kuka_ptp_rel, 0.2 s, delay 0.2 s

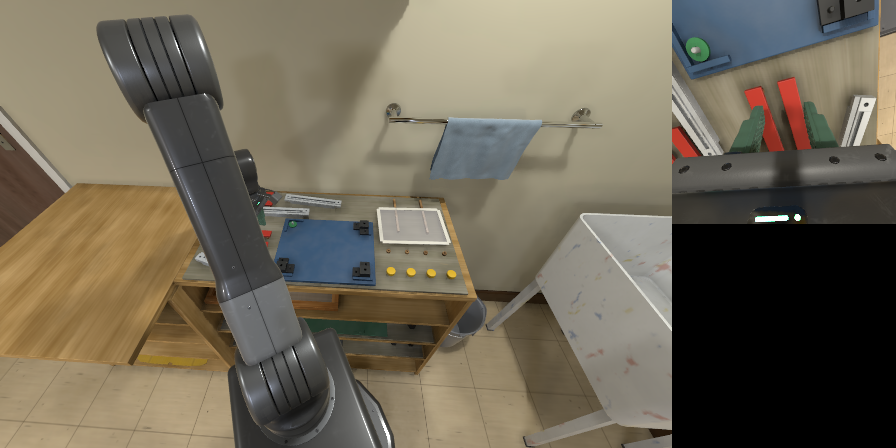R joints -6 40 94 0 47 -49, 528 -16 877, -1 0 -100, -82 58 1, 42. Torso joints 443. Base. Camera -93 -30 1486, 65 -26 -72, -37 -93 0

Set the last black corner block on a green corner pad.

PTP_REL {A1 -1.15, A2 4.84, A3 -9.98, A4 -0.07, A5 5.00, A6 5.43}
